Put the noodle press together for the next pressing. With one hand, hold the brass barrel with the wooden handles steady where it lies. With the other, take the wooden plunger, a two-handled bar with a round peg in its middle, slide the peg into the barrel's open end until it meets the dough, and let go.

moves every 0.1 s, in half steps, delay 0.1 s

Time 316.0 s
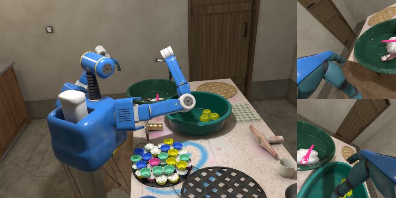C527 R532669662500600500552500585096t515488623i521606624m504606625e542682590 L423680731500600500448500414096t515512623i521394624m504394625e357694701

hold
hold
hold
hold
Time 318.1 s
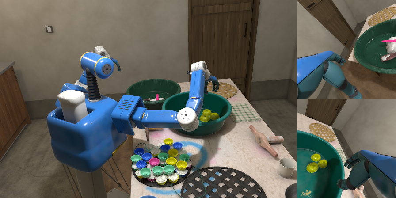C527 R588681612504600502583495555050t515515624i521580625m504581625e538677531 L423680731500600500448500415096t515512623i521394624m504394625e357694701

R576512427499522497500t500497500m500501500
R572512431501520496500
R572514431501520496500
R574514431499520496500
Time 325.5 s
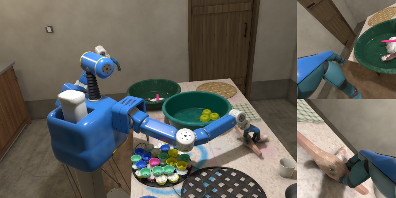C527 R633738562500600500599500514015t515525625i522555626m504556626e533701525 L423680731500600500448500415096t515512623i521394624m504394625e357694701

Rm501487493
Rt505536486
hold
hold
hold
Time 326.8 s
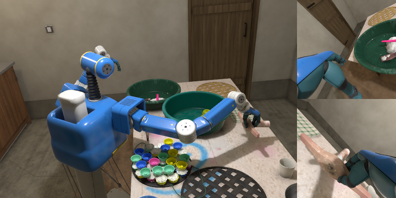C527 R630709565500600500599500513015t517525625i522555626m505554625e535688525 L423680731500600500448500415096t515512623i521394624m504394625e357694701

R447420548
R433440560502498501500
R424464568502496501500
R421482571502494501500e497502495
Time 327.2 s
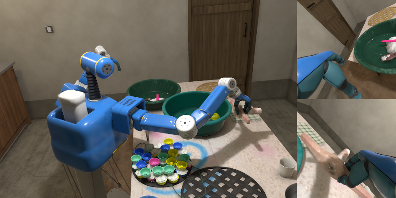C527 R619694576500600500599500514015t517525625i522555626m505554625e536681525 L423680731500600500448500414096t515512623i521394624m504394625e357694701

R420494573502492501500e499502497
R419496575500490500500e501496503
R420496573500488500500e504494508
R418494575502488501500e505490510
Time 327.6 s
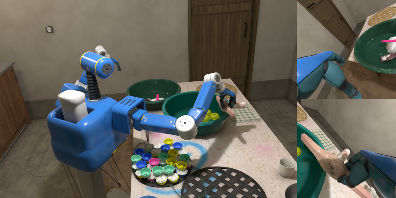C527 R600693594501600499598499522015t517525625i522555626m505554625e536681525 L423680731500600500448500415096t515512623i521394624m504394625e357694701

R418496575501488503500e506482514
R419496575502488501500e506474514
R420496573502488501500e508470521
R418494575502486501500e509464526
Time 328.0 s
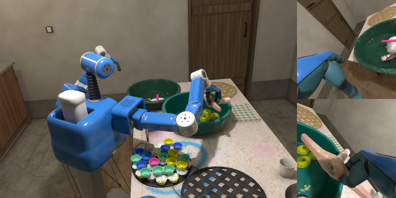C527 R585693609501600500596500529015t517525625i522555626m505554625e536677527 L423680731500600500448500415096t515512623i521394624m504394625e357694701

R420496573502486501500e512470535
R422494574502486501500e519492546
R419494575502484501500
R419496575502484501500
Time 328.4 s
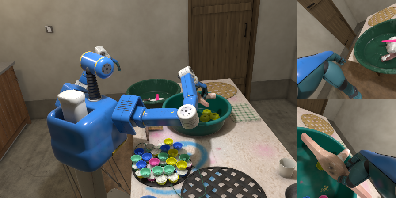C527 R568693625500600499592500539015t518525625i522555626m505554625e539672535 L423680731500600500448500414096t515512623i521394624m504394625e357694701

R419496575502486501500
R419496575502486501500
R419494575502486501500e513508586
R418494575502486501500e508486580 Le500498500
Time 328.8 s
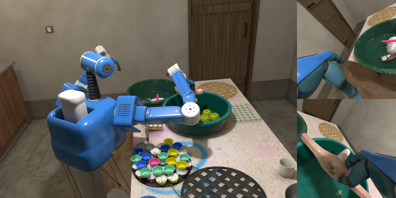C527 R551693642500600500587500548015t518525625i522555626m505554625e545678552 L423680731500600500448500415096t515512623i521394624m504394625e357694701

R418494573502486501500e502476578
R418496573502486501500e497478581
R422494574502488501500e495482582
R422496574502488501500e490482585
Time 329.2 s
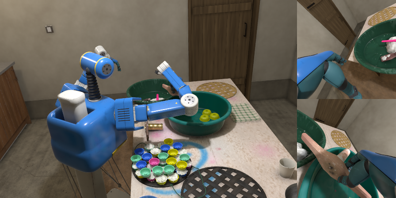C527 R534693658500600500582500557015t518525625i522555626m505554625e545674569 L423680731500600500448500414096t515512623i521394624m504394625e357694701

R421494571502488501500e482468584
R419496571502490501500e477478587
R423494570502490501500e472490588
R429496565502492501500e469480576
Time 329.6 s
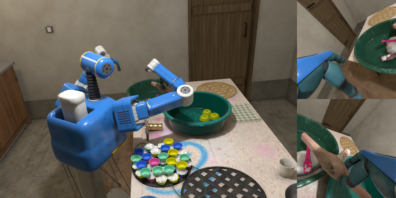C527 R515693677500600500577500564015t518525625i522555626m505554625e540669593 L423680731500600500448500414096t515512623i521394624m504394625e357694701

R444496551502494501500e474480557
R460496533502496501500e478490541
R479496514
hold
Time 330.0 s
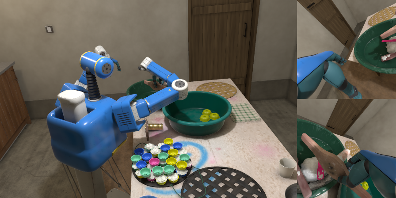C527 R505693685500600500575500567015t518525625i522555626m505554625e535666603 L422680732500600500448500415096t515512623i521394624m504394625e357694701

hold
R501496496
hold
hold
R501496496
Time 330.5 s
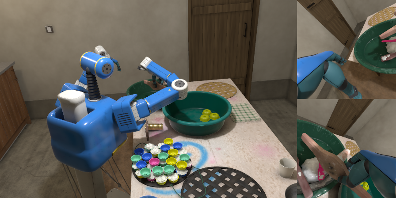C527 R506693685500600500575500567015t518525625i522555626m505554625e535666603 L423680731500600500448500415096t515512623i521394624m504394625e357694701

R503498497
hold
hold
hold
hold
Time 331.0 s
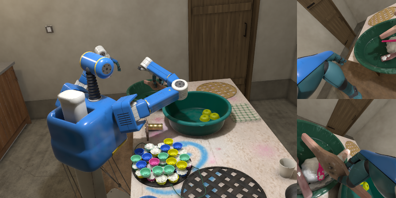C527 R506693685500600500575500567015t518525625i522555626m505554625e536666603 L423680731500600500448500415096t515512623i521394624m504394625e357694701

B497502494
B491507484
B485512473
B480517463
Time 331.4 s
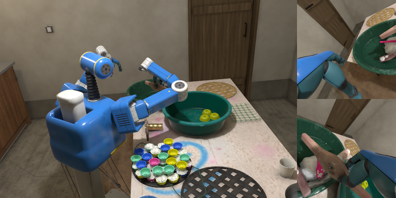C527 R508694679499600500578501563015t518525625i522555626m505554625e533666595 L427680729500600500444499417096t515512623i521394624m504394625e358694701

B475521453
B471525444
B467528437
B465531431
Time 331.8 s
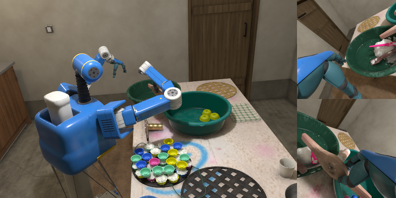C527 R507694659499600500586500551015t518525625i522555626m505554625e523666577 L434680720500600500433500426096t515512623i521394624m504394625e362694703

B462533426
B461534424
B460535422
B461535423
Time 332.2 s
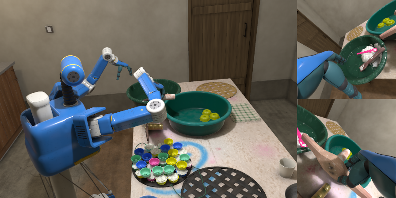C527 R501693624500600501596500528015t518525625i522555626m505554625e492666538 L446680702500600500416500445096t515512623i521394624m504394625e373694704

B462534426
B464532430
B467529436
B470525443
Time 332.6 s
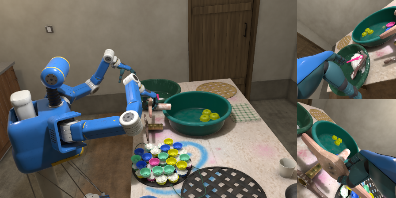C527 R489693598500600501600500507015t518525625i522555626m505554625e462666515 L451680686500600500407500464096t515512623i521394624m504394625e381694702

B475521451
R499496497 B480517461
B485513471
B491508482
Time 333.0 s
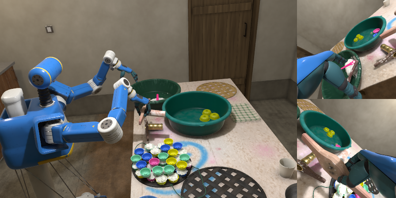C527 R479693584500600500600500494015t518525625i522555626m505554625e442666505 L453680676500600500403500476096t515512623i521394624m504394625e385694701

hold
hold
hold
hold
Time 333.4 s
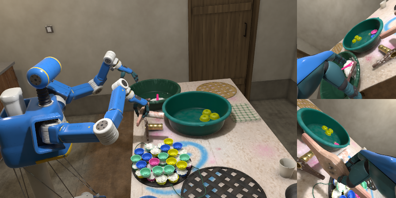C527 R479693583500600500600500493015t518525625i522555626m505554625e440666504 L454680675500600500403500478096t515512623i521394624m504394625e386694701

hold
hold
hold
hold
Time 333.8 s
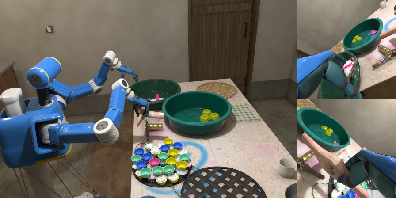C527 R479693583500600500600500493015t518525625i522555626m505554625e440666504 L454680675500600500403500477096t515512623i521394624m504394625e386694701

hold
hold
R480504510502498501500 L505502485500508500500t500494501i500506501m500507500e497496503
R461514523503496499500 L516510469501518498500t500489501i500512501m500512500e494490506
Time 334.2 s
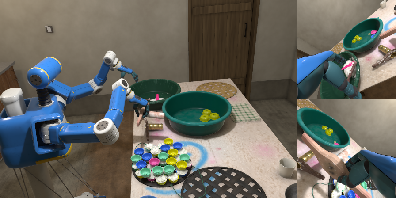C527 R477694584499600501600501494015t518525625i522555626m505554625e441666505 L454681674500600500402500480096t515511623i521396625m504395625e385694701

R450520530503492499500 L525516462503526499500t500488501i500514501m500512500e496486505
R445522533504490501500 L529520455503532499500t500498500i500502500m499500500e493482508
R443522534506490502500 L528520452501536498500t500489501i500505501m500503500e496486505
R443524534506490500500 L525518455501538498500t500496500i500503500m500505500
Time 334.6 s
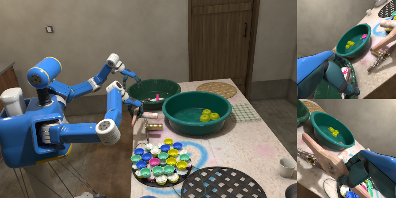C527 R468699591499600503600501499015t518525625i522555626m505554625e441668507 L460685666500600502400500499082t515502624i521406626m504403625e384691702

R445522533506488500500 L523516459501538496500t500488501i500508501m500505500
R443524534506488502500 L523516459501538496500t501477499i500515500m500509500
R445524535504488501500 L525516462501536498500t500497500i500501500m500502500
R445526533504488501500 L522516463501536498500t500491499i500506499m500506500
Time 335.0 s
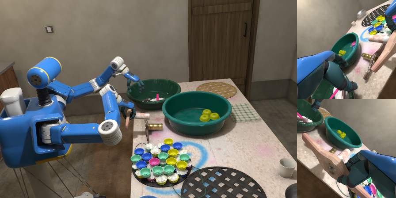C527 R456705599498600506600501508015t518525625i522555626m505554625e443672511 L466689658502600502404502527054t516484625i521418627m504412625e387692700

R448530532506488502500 L520514464503536499500t499515499i500491499m500497500
R451536529506490500500 L520514464503536499500
R457544524506490500500 L522514463501538496500
R464552520504492501500 L522516465501538496500
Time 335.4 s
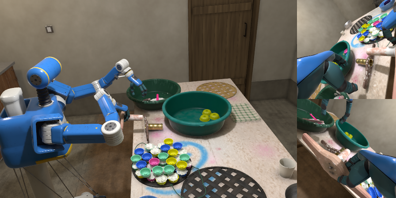C527 R445713606497600509599501516015t518525625i522555626m505554625e444677517 L471693650504600503415502553068t515494624i521411626m504410625e392694696

R474560515504494501500 L520518464503536499500
R482562511e499536504 L520518464503536499500
R489554503503498499500e497526503 L520518464503536499500
R494544500 L520520464501536498500
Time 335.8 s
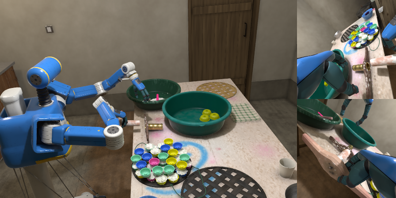C527 R440726609496599511598502520015t518525625i522555626m505554625e444685520 L476698643506600503433502574072t515497624i521410625m504410625e397696690

R496524499 L519522466501538498500
R499504497 L521522467503538497500
L519528466503536497500
L520530464503536499500
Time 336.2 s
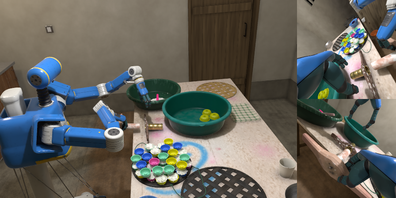C527 R440732609496599511598501520015t518525625i522555626m505554625e444688519 L481703636508600502457501590072t515497624i521410625m504410625e403696683

L522534465503536499500
L524540466503536499500
L524550464501532498500
L522556463501526498500
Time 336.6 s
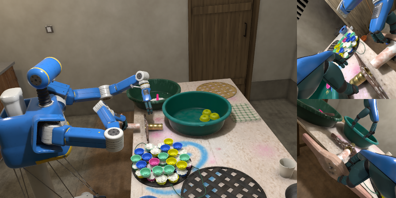C527 R440731609496599511598501520015t518525625i522555626m505554625e444688519 L487712628509600501483500599072t515497624i521410625m504410625e409696674

L517550472501514498500
L512540481501504498500
L505522491
L497504495
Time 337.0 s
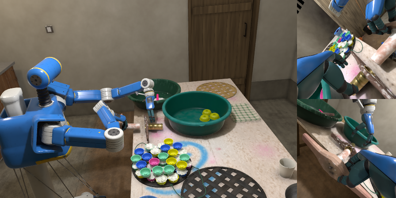C527 R440731609496599511598501520015t518525625i522555626m505554625e444688519 L491723623510600500492500600072t515497624i521410625m504410625e412698666

hold
hold
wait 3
L496492501
hold
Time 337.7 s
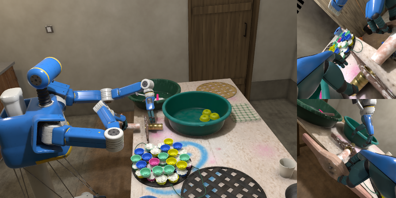C527 R440731609496599511598501520015t518525625i522555626m505554625e444688519 L491723623510600500492500600072t515497624i521410625m504410625e412699666

hold
hold
R505498504500500500500 L499512502t500493500i500504500m500505500
R513498506 L502528507
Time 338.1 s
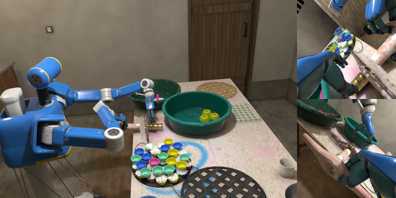C527 R440731609496599511598501520015t518525625i522555626m505554625e444688519 L490723623510600500492500600072t515497624i521410625m504410625e412698667

R517498507 L501538509i500505500m500505500
R515498507 L500542506503500499500t500495500i500505500m500505500
R507498504502500501500 L499544504t500495500i500505500m500505500
L497542501i500505500m500505500
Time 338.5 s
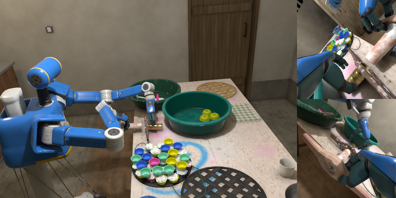C527 R444732611496599511598502520015t518525625i522555626m505554625e444689520 L491732624510599501492500600058t515489624i521416625m504416625e411703667

R498496499500500500500 L496538499t500496500i500505500m500505500
L498528499t500496500i500505500m500505500
L498516499t500496500i500505500m500505500
Lt500496500i500505500m500505500
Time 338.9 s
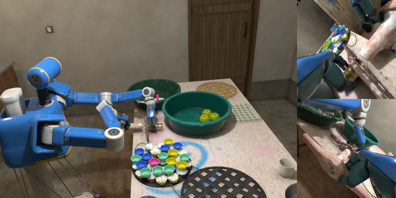C527 R444732611496599511598502520015t518525625i522555626m505554625e444688520 L491740625510599501492500600048t515485624i521422625m504422625e410706666

Lt500496500i500505500m500505500
Lt500501500i500505500m500501500
Lt501489499i500507499m500504499
Lt502475494i500515496m500508497
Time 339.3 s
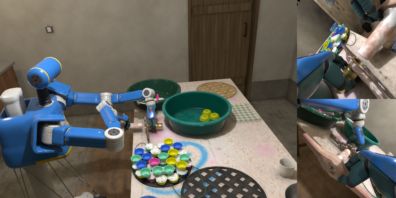C527 R444732611496599511598502520015t518525625i522555626m505554625e444688520 L491741625510599501492500600042t515483624i521426626m504426626e410706666

Lt503464489i499521494m500511496
Li499521494
Lt503465488i499523493m501513496
hold
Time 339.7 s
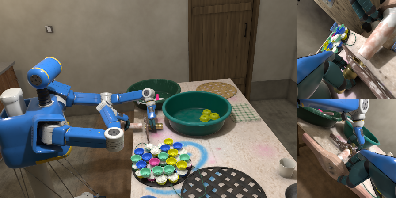C527 R444732611496599511598502520015t518525625i522555626m505554625e444688520 L491741625510599501492499600038t515480624i521427625m504427625e410706666

Lt503466489
hold
hold
R501496496
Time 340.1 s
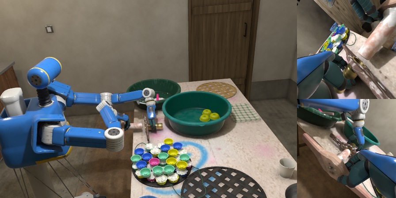C527 R444732611496599511598502520015t518525625i522555626m505554625e444688520 L491741625510599501492500600038t515480624i521427625m504427625e410706666

R504498495501498498500
R504500495
R501500496503496499500
R503500497
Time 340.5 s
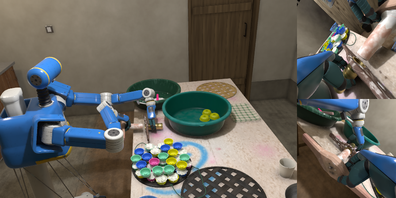C527 R445733610496599511598502521015t518525625i522555626m505554625e444689519 L491741625510599501492500600038t515480624i521427625m504427625e410706666

R506498495501496498500
R508498496
R509498499
R508498501
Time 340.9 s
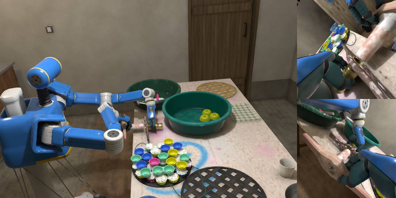C527 R447733610496599511597501524015t518525625i522555626m505554625e444689516 L491741625510599501492500600038t515480624i521427625m504427625e410706666

R508498501
R508498501
R508496501
R508496501
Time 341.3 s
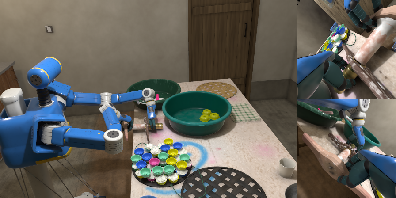C527 R449734610496599511597501524015t518525625i522555626m505554625e444689516 L491741625510599501492500600038t515480624i521427625m504427625e410706666

R508498501
R508498501
R508496501
R508496501
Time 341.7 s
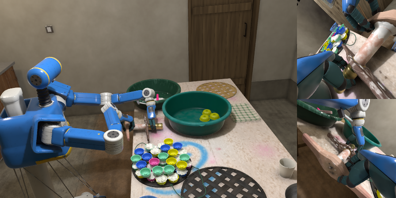C527 R452734610496599511597501524015t518525625i522555626m505554625e444689516 L491741625510599501492500600038t515480624i521427625m504427625e410706666

R508498501
R508498501
R508496501
R510496501
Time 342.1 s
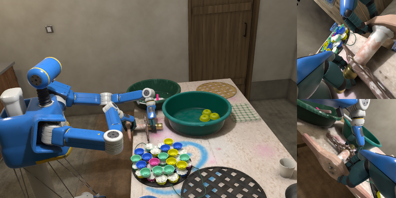C527 R454734610496599511597501524015t518525625i522555626m505554625e444689516 L491741625510599501492500600038t515480624i521427625m504427625e410706666

R510498501
R508498501
R508496501
R508496501
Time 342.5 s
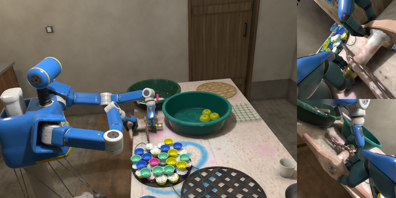C527 R456735611496599511597501524015t518525625i522555626m505554625e444689516 L491741625510599501492500600038t515480624i521427625m504427625e410706666

R508496501
R508498501 Lt502465488m500512497
R508498501e501494498
R508496501
